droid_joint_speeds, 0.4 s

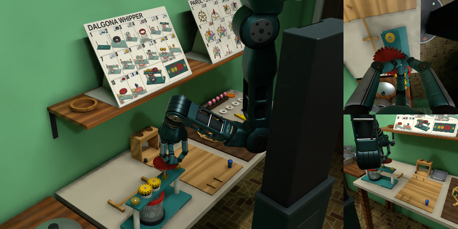R joints -56 -12 133 -43 -108 -116, 262 134 1001, 2 -1 -100, -89 45 -2, 0, tips 0 -7 152, 8 4 152, -7 4 151. Torso joints 832. Base. Camera -525 797 1698, 68 -57 -45, -64 -77 0

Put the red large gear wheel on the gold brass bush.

[-0.17, 0.02, -0.05, -0.04, -0.08, 0.13, 0.95, 0.000, 0.000, 0.000, 0.000, 0.000, 0.000, 0.000, 0.000, 0.000, 0.000, 0.000, 0.000, 0.000]
